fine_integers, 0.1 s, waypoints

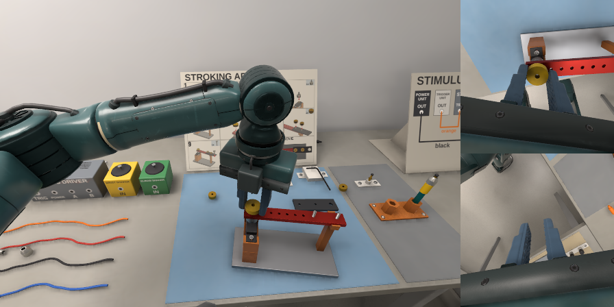R 178 -396 1079, -1 0 -100, 89 -45 -1, 20. L 363 -76 991, 0 0 -100, -48 -87 0, 28. Base. Head -6 37. Camera 115 -9 1301, 79 -8 -60, -10 -100 0
17827,-39563,107924,-26726,-16417,69,2015,36292,-7588,99125,30411,-7857,-28,2824,0,0,0,-997,6497

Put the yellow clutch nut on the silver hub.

17914,-39479,107898,-26723,-16414,78,2015,36302,-7656,98751,25847,-17847,-25,0,15,32,-3,-1133,6499
